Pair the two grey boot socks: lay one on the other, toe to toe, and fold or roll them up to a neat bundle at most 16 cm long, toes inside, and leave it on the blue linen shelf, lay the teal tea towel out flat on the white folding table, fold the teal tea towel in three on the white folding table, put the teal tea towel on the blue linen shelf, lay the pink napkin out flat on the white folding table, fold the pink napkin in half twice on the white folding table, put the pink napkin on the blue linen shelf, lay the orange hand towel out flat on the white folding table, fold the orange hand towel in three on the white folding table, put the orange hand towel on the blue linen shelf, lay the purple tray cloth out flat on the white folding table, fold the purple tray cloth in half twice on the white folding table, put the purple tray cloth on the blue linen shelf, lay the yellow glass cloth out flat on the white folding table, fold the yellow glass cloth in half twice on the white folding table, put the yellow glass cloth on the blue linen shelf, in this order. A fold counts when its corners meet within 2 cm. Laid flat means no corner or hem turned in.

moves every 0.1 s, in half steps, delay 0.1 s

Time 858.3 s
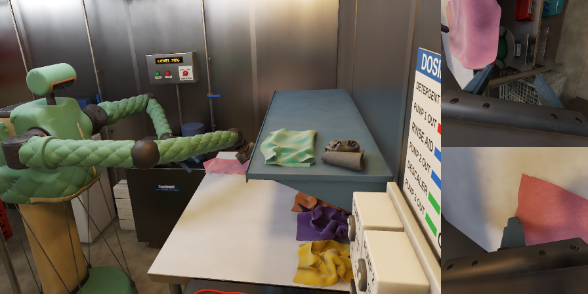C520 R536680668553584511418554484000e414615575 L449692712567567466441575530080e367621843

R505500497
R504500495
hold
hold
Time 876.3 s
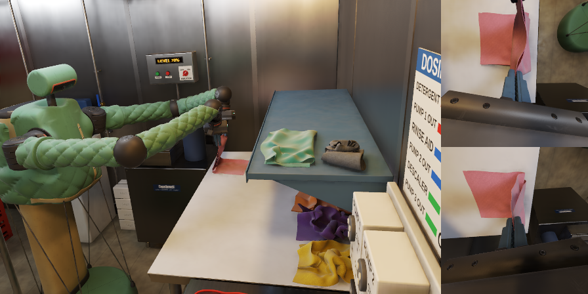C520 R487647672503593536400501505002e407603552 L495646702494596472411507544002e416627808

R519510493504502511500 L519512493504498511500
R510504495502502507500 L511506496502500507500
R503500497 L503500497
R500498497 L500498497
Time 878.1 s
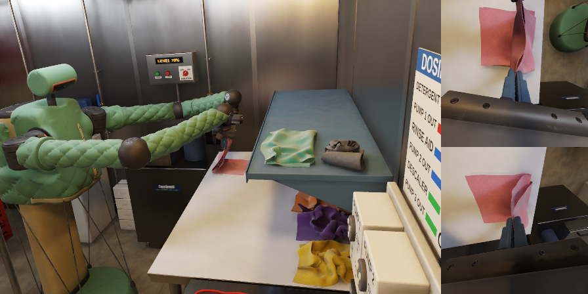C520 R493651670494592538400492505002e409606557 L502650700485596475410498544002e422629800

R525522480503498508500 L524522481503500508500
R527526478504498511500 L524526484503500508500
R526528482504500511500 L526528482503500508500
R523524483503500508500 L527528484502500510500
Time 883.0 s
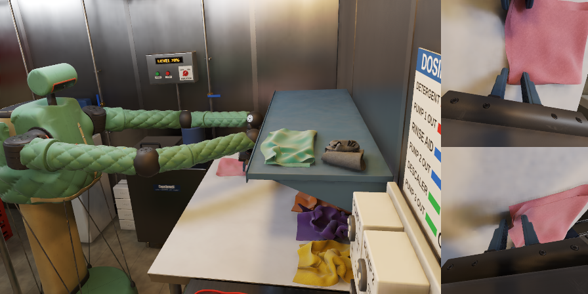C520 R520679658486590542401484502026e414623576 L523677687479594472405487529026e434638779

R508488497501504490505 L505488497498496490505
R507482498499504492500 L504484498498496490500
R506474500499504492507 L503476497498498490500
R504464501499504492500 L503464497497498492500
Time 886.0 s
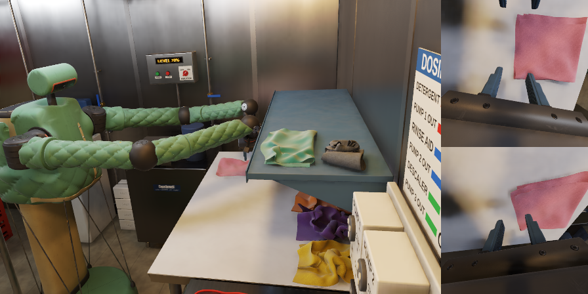C520 R524663657500592540400499503040e413613571 L527661688496595468403504524045e432634784

R491492495492476501504 L490484518500500497503
R490492497490474499500 L490484518500500494500
R491494495491472498500 L489486519500500494503
R491492495491468498500 L487486521498500496500
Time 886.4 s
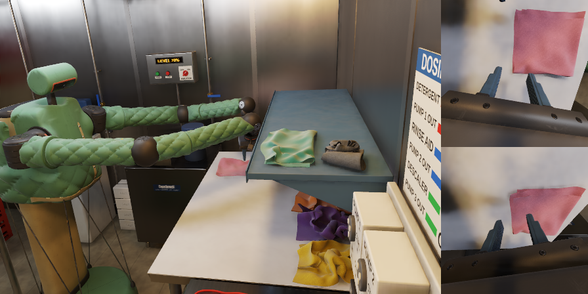C520 R523663657494594533401499485044e414611575 L525659692499595468403507524051e430632788

R488494495490468497500 L487486521498500496503
R488494495488468495500 L486486522500500494500
R488494495488466495500 L483486523500500494504
R488494498488466495500 L482488524500500494500
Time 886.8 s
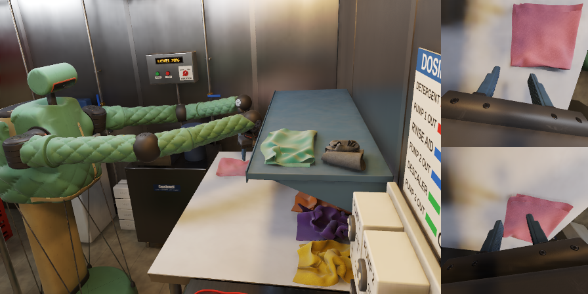C520 R522662656490597524408500461044e415609580 L523657697502594467403511524058e426631794

R488494498491468495500 L481488523498500493500
R490494497491470495500 L480490520498500493500
R490496497492472494500 L479494519498500493505
R489500501492472494500 L479496519499500492500
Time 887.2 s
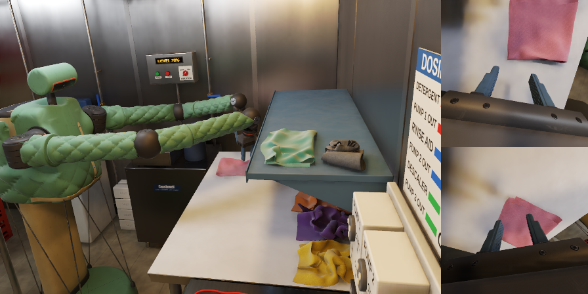C520 R520661656489598514420499440044e415607583 L519656702507594466404516523063e421631800

R489502501492470494500 L476496522501500490504
R487504502494468492500 L469496521499500489500
R486504501494466492500 L465496520499498486503
R486508501494464492500 L458498522500498484500
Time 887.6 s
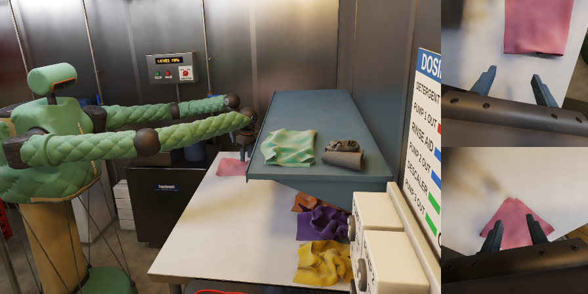C520 R518663657492599507436500424044e415606583 L514656707515593465406524523070e415631808

R486510501495464490500 L454498524500500484503
R486512501495464490500 L451498524500500482500
R487512500497466492504 L449500522500500482503e451490545
R487514502498468490500 L449502522500500482500
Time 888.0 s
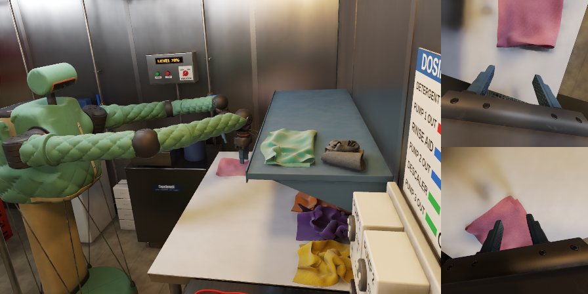C520 R516666657497600501459500409044e415605580 L504656712527590466409536522076e404630819

R487516502498470490500 L451502524501500480500
R487516502499470492497 L449504522500500479500
R490514502500476494500 L452504519498500480504
R492512501500480494500 L450506518500500482500
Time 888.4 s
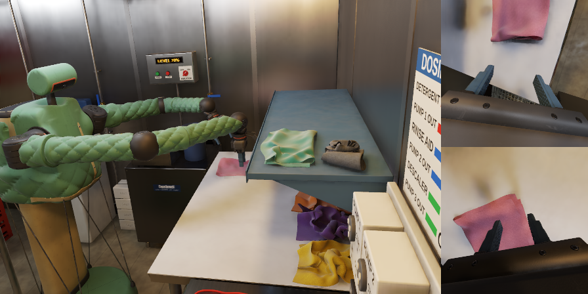C520 R514670658504600500481501402047e414607576 L493658717541585466416549522080e391625830

R492510501500484494500 L450506515501500483500
R491512498500488497500 L450504515501502483500
R494510498 L454504514500502484500
R497510497501498498500 L454510514500502484500
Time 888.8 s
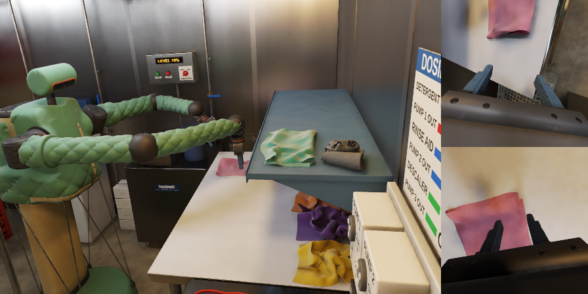C520 R513673658506600500491501400045e413608573 L483659721552579466424560523080e378621837

R498510499 L451518511500504482500
R497508497 L447528510500504482500
R497506497 L445536509501502483500
R498506496 L450540510501502483500
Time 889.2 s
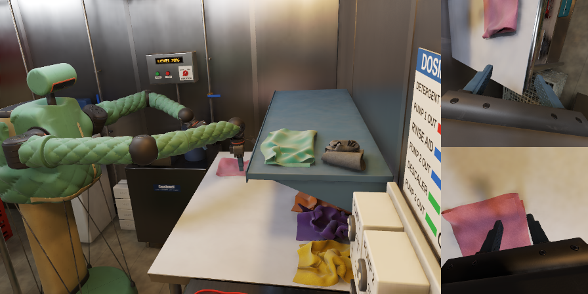C520 R513675658507600501492501400045e413610573 L473665723561571465432570525080e366615843

R498508496 L453540509501504483500
R497506497 L457536508502504486500
R497504497 L462530504502504488500
R497502497 L472522502501502490500
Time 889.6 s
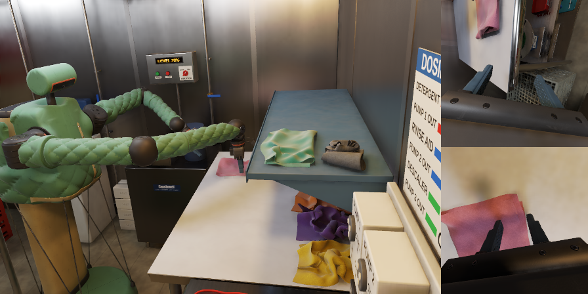C520 R513677658507600501492501400045e413611573 L463674725568564465442577527080e358610846

L480514499501502493500
L490506497
L496500499
hold
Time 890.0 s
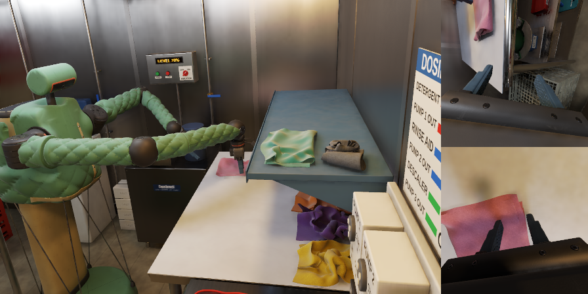C520 R513678658507600501492501400045e413611573 L460677725570561464445579528080e356608847

hold
R498494496503500500500
R499490492507500501503
R502486488513498503500
R505482485520498504495
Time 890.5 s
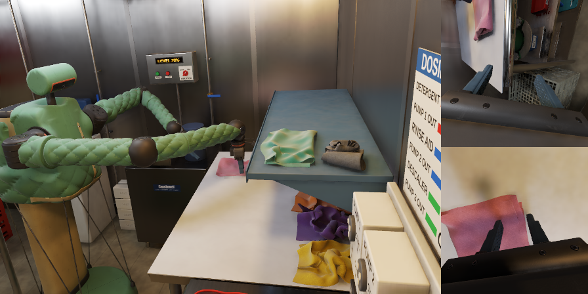C520 R513677657507600503492504400045e413612571 L460677726570562464445579528080e355608847

R507480482526498504500
R510480479529498503490
R508482481530498502500
R509486484530498502500
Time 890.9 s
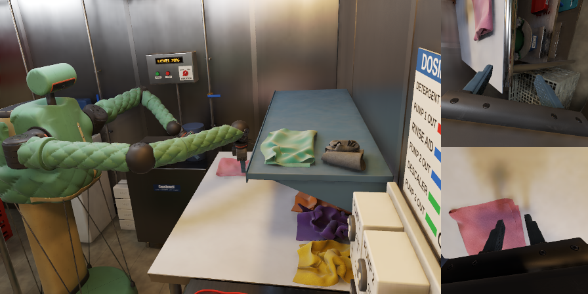C520 R515674654504598520493521402038e411616565 L460677725570562464445579528080e355608847

R508492488528498501500
R508494491528498498497
R506498492530498499500
R506500492533496499500
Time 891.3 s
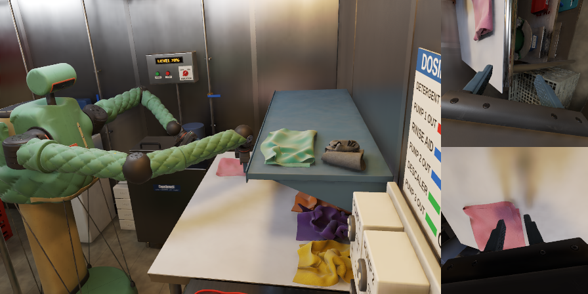C520 R518672651503591541494541409035e409623558 L460677726570562464445579528080e355608847

R508504491534496497500
R508504491534498497497
R505502494533498499507
R505502497528498498500
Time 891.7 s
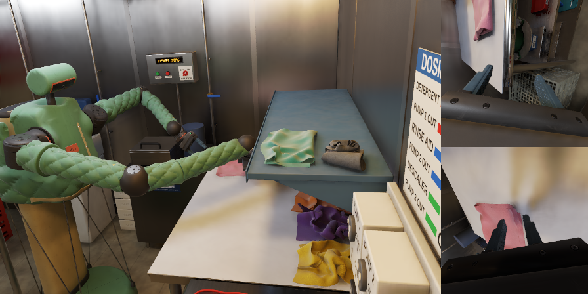C520 R520673650502578562497562422032e406635554 L460677725570562464445579528080e355608847

R503504497520500498500
R501504498511500499500
R500504506506500500500
R501506517
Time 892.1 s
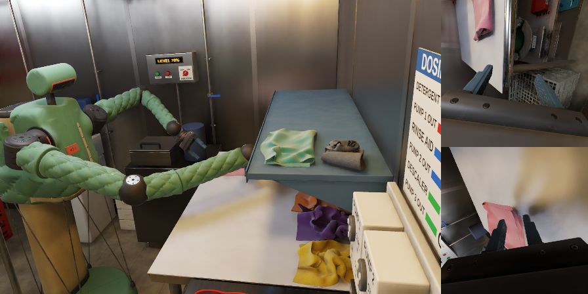C520 R521675649502568573498573432032e404642554 L460677726570562464445579528080e355608847

R500508521
R499506520
R497502510
hold
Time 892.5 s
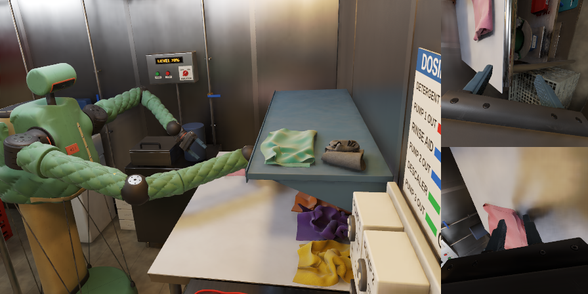C520 R522677653502567574498574433032e405644557 L460677726570562464445579528080e355608847

hold
R501496498
R506496500
R509494502501500498500
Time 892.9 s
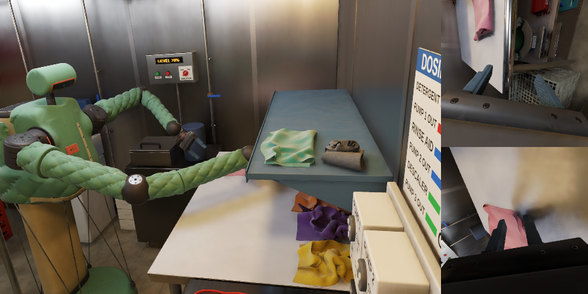C520 R522677654502567574498574433032e405644558 L460677725570562464445579528080e355608847

R507494504
R503496508
R501496511
R500496513
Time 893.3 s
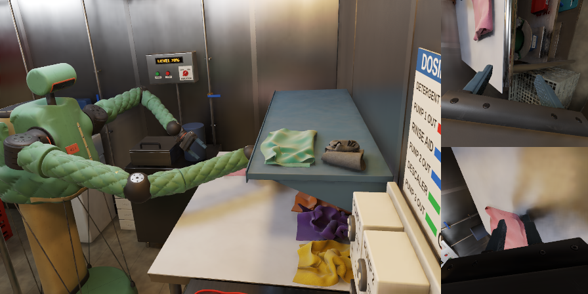C520 R524677655502567574498574433032e407643561 L460677726570562464445579528080e355608847

R500494513
R498492512
R496490507
R495490506
